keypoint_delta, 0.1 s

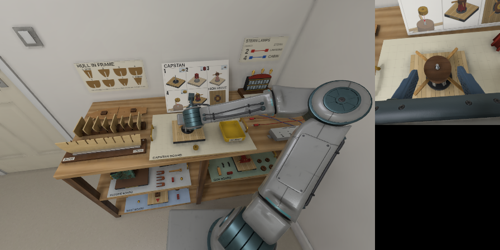R 3 486 526, -8 69 71, 99 -1 12, 71. Camera 613, 0 71 71, 100 0 0

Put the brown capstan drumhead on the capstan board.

R499515515
